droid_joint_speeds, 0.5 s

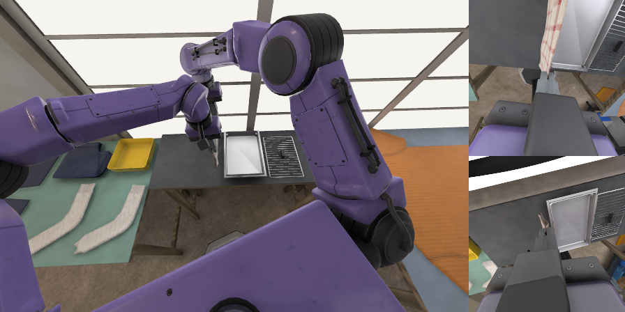R joints 133 -5 15 69 9 -83 66, 589 -150 174, -6 -14 -99, -37 -92 15, 3. L joints 115 7 73 90 96 84 -152, 433 -87 175, -6 -14 -99, -37 -92 15, 3. Torso joints 711. Camera 114 -28 614, 49 -22 -84, -40 -92 0

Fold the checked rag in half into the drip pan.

[0.07, 0.09, -0.02, 0.12, -0.09, 0.01, -0.03, 0.96, -0.03, -0.10, 0.06, -0.07, 0.03, -0.02, 0.06, 0.96, -0.002]
